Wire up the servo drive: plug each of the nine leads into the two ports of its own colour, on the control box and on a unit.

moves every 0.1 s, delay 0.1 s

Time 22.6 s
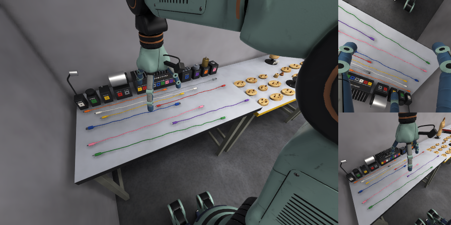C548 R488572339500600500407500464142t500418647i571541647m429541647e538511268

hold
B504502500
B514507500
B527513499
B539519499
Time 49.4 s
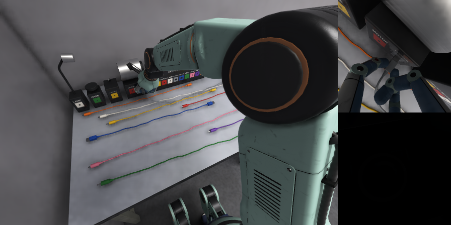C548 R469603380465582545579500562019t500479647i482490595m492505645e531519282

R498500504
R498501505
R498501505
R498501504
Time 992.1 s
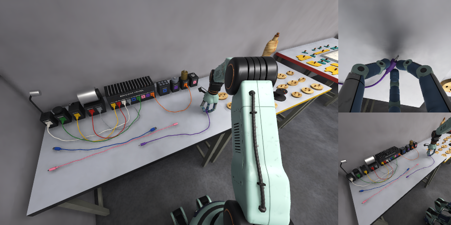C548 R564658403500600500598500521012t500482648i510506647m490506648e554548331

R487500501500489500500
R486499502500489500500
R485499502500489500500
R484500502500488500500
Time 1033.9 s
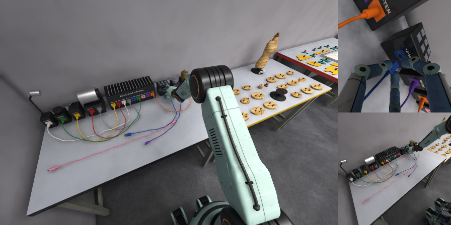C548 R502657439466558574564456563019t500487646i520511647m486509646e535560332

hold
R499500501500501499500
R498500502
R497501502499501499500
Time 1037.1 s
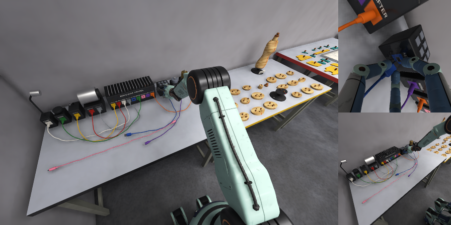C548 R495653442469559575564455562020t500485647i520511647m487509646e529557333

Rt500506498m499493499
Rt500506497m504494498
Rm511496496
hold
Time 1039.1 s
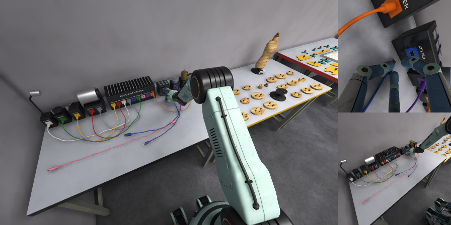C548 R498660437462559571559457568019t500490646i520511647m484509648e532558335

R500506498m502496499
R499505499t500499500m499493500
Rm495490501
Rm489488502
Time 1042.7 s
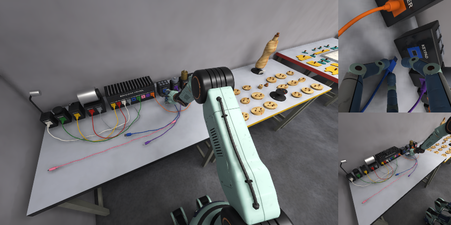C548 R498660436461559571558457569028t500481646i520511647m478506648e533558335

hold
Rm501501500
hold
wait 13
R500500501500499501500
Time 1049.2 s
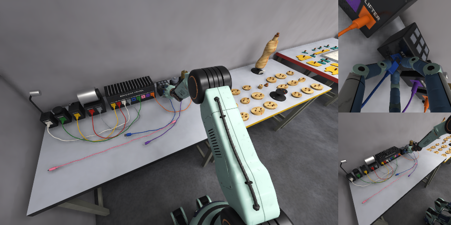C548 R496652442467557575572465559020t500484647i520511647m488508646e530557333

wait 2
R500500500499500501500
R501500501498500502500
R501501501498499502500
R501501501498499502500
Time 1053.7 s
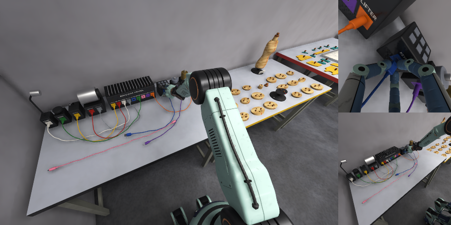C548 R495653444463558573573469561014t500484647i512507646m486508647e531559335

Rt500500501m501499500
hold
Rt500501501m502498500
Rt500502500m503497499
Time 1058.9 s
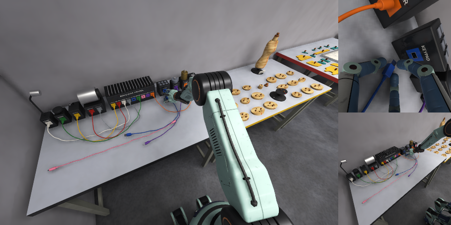C548 R497662440456559568560463571024t500475646i512507647m481510646e534563337

hold
Rm501500500
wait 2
R500500499501499500500
hold
R501500499501497500500
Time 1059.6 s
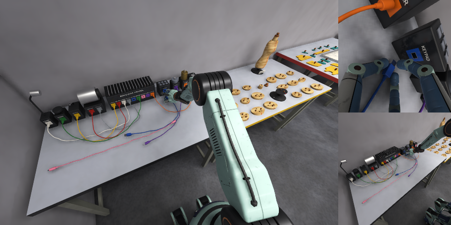C548 R497662440456559568559462571021t500479647i512507647m482510647e534563337

R502500499502495500500
R502501499503494500500
R502501499503493500500
R503501499503493501500
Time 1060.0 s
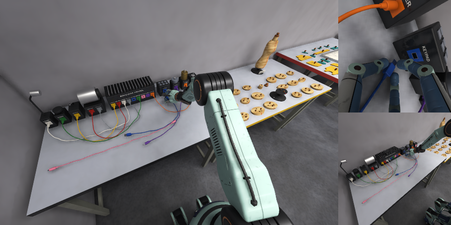C548 R498662439452557567555460574021t500479647i512507647m482510647e535564337

R504501498502493501500
R503501498501496500500
R502502498
hold
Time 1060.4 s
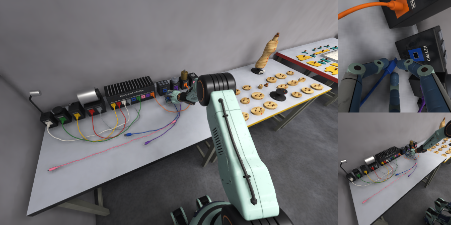C548 R499662439446555564548458577021t500479647i512507647m482510647e538565338

R500501499
hold
Rt500500499
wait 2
Rt500501501m502499500
Rm503498500
Rt500502501
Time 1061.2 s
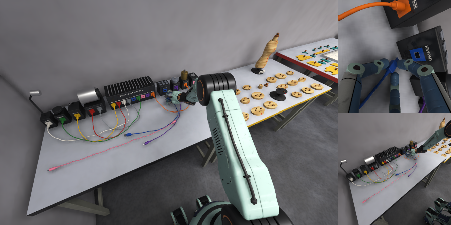C548 R499663438446555564548458577020t500480646i512507647m482510647e538565338

Rm501500500
Rm499500500
Rm499501500
hold
hold
Rt500499500
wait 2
R500501501
R500502502
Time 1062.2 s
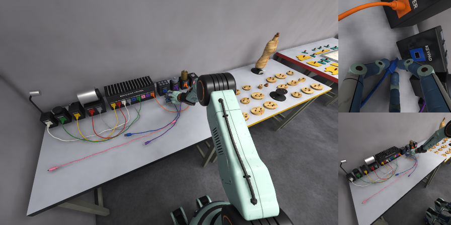C548 R499663438446555564548458577019t500481647i512507647m484510647e538565338

hold
Rt500499500
R500501501
Rt500498500
hold
Rt500502501m503498500
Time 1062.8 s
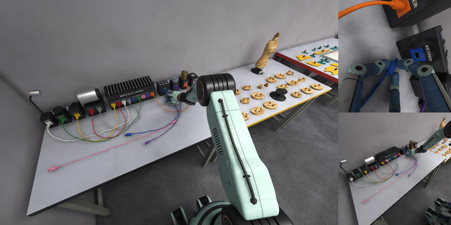C548 R499663439446554564548458577018t500481646i512507647m484510647e538566339

Rt500505501
Rt500508501
Rt500509500
Rm503497499
Rt500504498m504494498
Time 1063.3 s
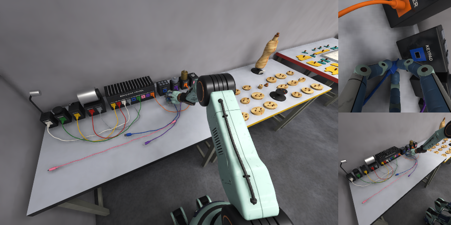C548 R499663439446555564548458577014t500487648i512507647m485510647e538566339

Rt500499497m505491497
Rt500495496m506488495
Rt500492496m507487494
Rt500495495m506488493
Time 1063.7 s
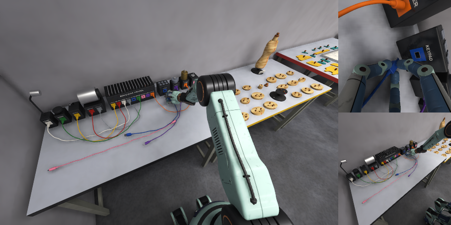C548 R499663439446555564548458577014t500484647i512507647m486508647e538566339

hold
hold
hold
hold
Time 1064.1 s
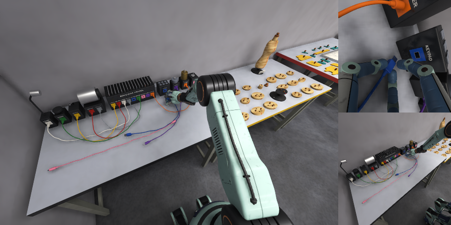C548 R499663439446554564548458577016t500477643i512507647m489501644e538566339

hold
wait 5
R500499500
R500498500
R500495500
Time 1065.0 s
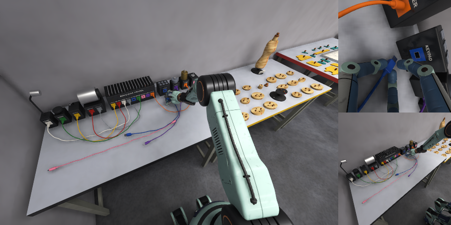C548 R499663439446555564548458577017t500476643i512507647m489501643e538566339

R499492500
R499491501499504501500
R499492501498508501500
R500492501498509501500
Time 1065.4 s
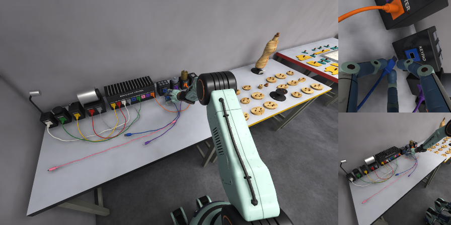C548 R499659439448555566552459575017t500476643i512507647m489501643e538564338

R500492501498509502500
R500492502498510502500
R499493502498510501500
R498493502498510501500
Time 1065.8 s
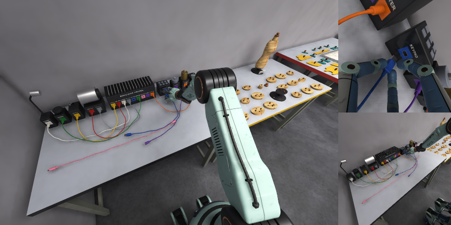C548 R499656440456556571563463568017t500476643i512507647m489501643e535559336

R498493503498509501500
R498494504498507501500
R498496504499506501500
R498497503499505500500
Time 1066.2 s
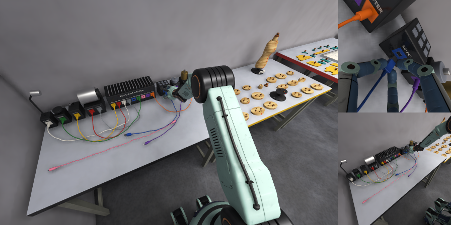C548 R498653441464557574572466561017t500476643i512506647m489501643e532557334

hold
R499499501500501500500
hold
hold
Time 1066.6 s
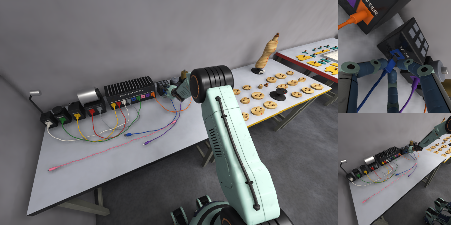C548 R498653442467558575574467558017t500476643i512506647m489501643e531557333

hold
R500501501499501501500
R500501502498501503500
R500500503498501503500
R500500504498501503500
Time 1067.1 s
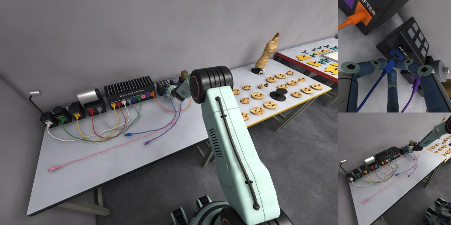C548 R498653443466558574575470558017t500476643i512506647m489501643e531557334

R499500504499501502500
R499500503
R498500502
hold
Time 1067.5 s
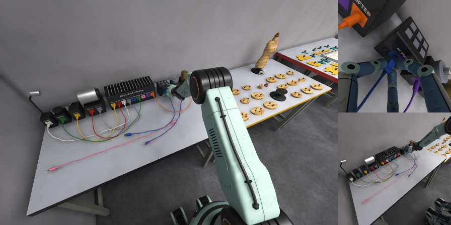C548 R497653444466558574577472558017t500476643i512506647m489501643e531558334

hold
hold
R501500501
R501500502500500501500
R501501502
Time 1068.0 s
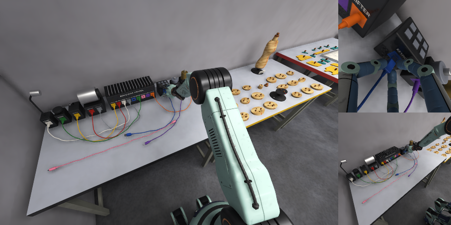C548 R497653445466558574577472558017t500476643i512506647m489501643e531559334

R500502501
hold
R499500501
hold
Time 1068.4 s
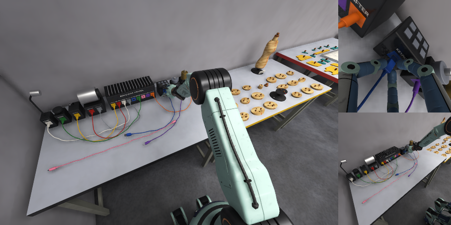C548 R497654445465558574577473558017t500476643i512506647m489501643e531560335

hold
hold
R500500501500500501500
R500500501500500502500
R500500501500500502500
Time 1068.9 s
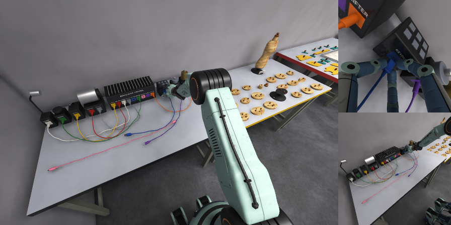C548 R497653445465558574577473558017t500476643i512506647m489500643e531560335

R500500501499500502500
hold
R501500502500500500500
R500500502501500498500
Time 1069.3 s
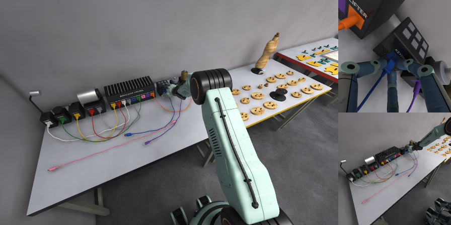C548 R497653445463558573578475558017t500476643i512506647m489500643e532560335

R499500501502500497500
R499501500502500497500
R499501500501500497500
R499500501
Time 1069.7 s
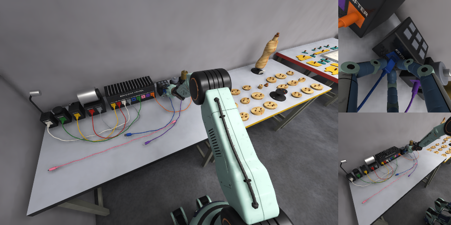C548 R497654446466557574576471558017t500476643i512506647m489500643e531560335

R499500501501501499500
R499500501
R499500501500500501500
R500500502499500502500
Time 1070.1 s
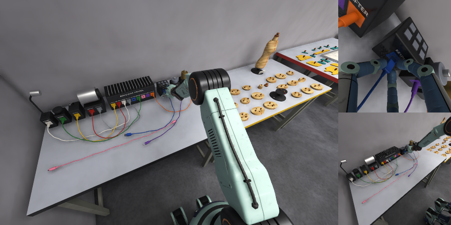C548 R497653446467557575576470557017t500476643i512506647m489500643e531560335

R501501502498500502500
R501501502498500503500
R500501502499500503500
R500501502500500503500
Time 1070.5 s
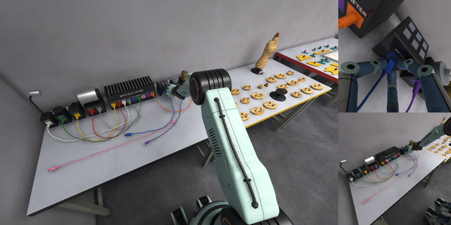C548 R497654446464558573577474558017t500475643i512506647m489500643e532560335

hold
R499500502500500500500
R499500502500500499500
R499500502501500498500
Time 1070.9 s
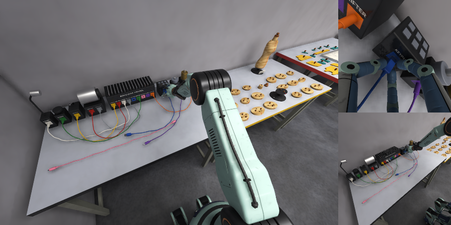C548 R497654446464558573577475558017t500475643i512506647m489500643e532561336

R499500502501500498500
hold
hold
hold
R499499502
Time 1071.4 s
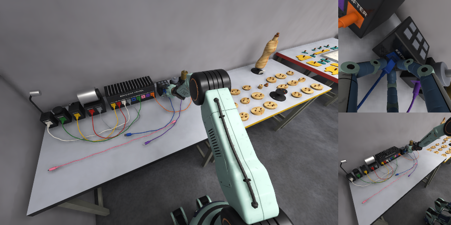C548 R497654446465558574577473558017t500475643i512506647m489500643e531561336

R499499502501501501500
R500499502501500502500
R500500502501500502500
R500500502501500502500
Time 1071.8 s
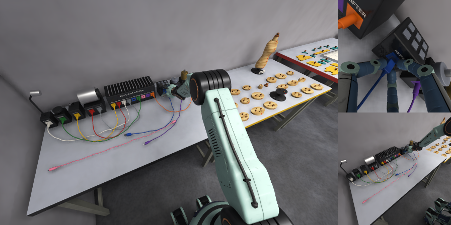C548 R497654446464557574577474558017t500475643i512507647m489500643e532561336

R499501502502500501500
R500501502502500499500
R499500501502500498500
R498500501503501498500
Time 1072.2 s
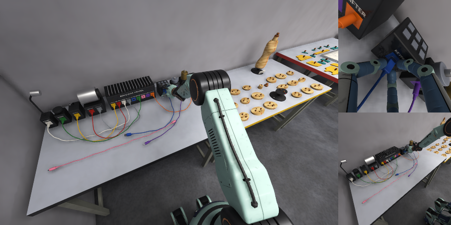C548 R497654446464555575577473557017t500475643i512506647m489500643e532561336

R498500502503501499500
R498500502502500499500
R499499502502500500500
hold
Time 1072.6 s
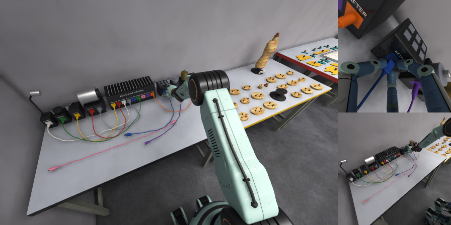C548 R497654447465553577577469556017t500475643i512506647m489500643e531561336

R500499503501500501500
R500499503501500502500
R500500503501500503500
R500501502501500503500
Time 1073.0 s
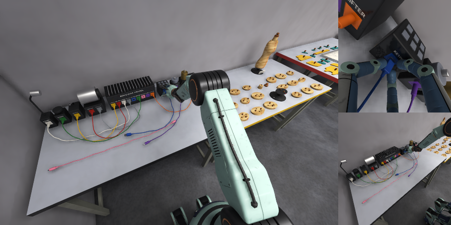C548 R497653447464551578578470556017t500475643i512506647m489499643e531562336

R500502502501500503500
hold
R500501502501500502500
R499500502
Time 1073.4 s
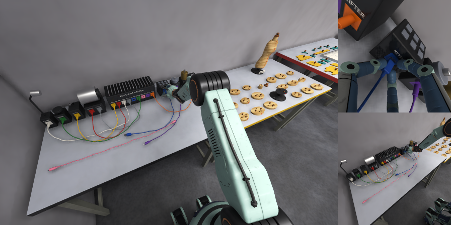C548 R497654447462549578578472556017t500475643i512506647m489499642e532563336

R499500502502500500500
R498499502
R498499502502500499500
hold
